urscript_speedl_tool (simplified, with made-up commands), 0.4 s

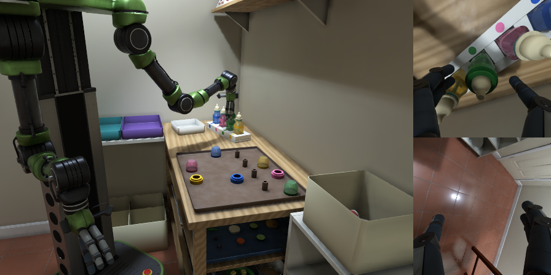R -268 520 553, 46 73 -50, 50 -68 -54, 126, tips 0 -75 146, 12 74 147, -12 74 147. L 148 418 1652, 2 100 -2, 28 1 96, 93, tips 0 56 146, 12 -54 147, -12 -54 147. Base. Camera 1350, 0 32 95, 100 0 0

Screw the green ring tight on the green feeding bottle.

right: speedl(in_tool([0.000, 0.000, 0.000, 0.00, 0.00, 0.00]), a=5)
right: rq_move(0)
right: set_thumb([0.000, 0.000, 0.000])
right: set_index([0.000, 0.000, 0.000])
right: set_middle([0.000, 0.000, 0.000])
left: speedl(in_tool([0.001, 0.001, -0.002, -0.02, 0.02, -0.65]), a=5)
left: rq_move(100)
left: set_thumb([0.000, -0.019, 0.000])
left: set_index([0.000, 0.012, 0.000])
left: set_middle([0.000, 0.012, 0.000])
set_base([0.000, 0.000, 0.000])
